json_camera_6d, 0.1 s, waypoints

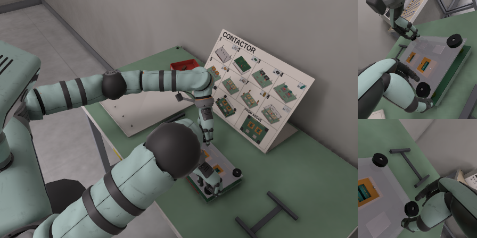R 90 209 825, 0 70 71, 75 47 -46, 27, tips 12 12 105, 13 66 105, 5 36 62. L 90 66 970, 0 72 69, -30 -66 69, 27, tips 13 -12 104, 13 -67 105, 5 -37 62. Base. Camera 1647, 0 -71 -70
{"right": {"position": [0.090, 0.209, 0.825], "rotation": [0.657, -0.536, 0.530, 0.754, 0.467, -0.462], "gripper": 0.027, "thumb": [0.012, 0.012, 0.105], "index": [0.013, 0.066, 0.105], "middle": [0.005, 0.036, 0.062]}, "left": {"position": [0.090, 0.066, 0.970], "rotation": [-0.954, 0.210, -0.214, -0.300, -0.662, 0.687], "gripper": 0.027, "thumb": [0.013, -0.012, 0.104], "index": [0.013, -0.067, 0.105], "middle": [0.005, -0.037, 0.062]}, "base": [0.000, 0.000, 0.000]}

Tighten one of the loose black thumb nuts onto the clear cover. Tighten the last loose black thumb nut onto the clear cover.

{"right": {"position": [0.089, 0.207, 0.823], "rotation": [0.657, -0.536, 0.531, 0.754, 0.467, -0.462], "gripper": 0.028, "thumb": [0.013, 0.009, 0.105], "index": [0.013, 0.069, 0.105], "middle": [0.005, 0.036, 0.063]}, "left": {"position": [0.090, 0.063, 0.966], "rotation": [-0.949, 0.221, -0.224, -0.314, -0.659, 0.683], "gripper": 0.029, "thumb": [0.013, -0.009, 0.104], "index": [0.013, -0.070, 0.105], "middle": [0.005, -0.037, 0.061]}, "base": [0.000, -0.001, 0.000]}
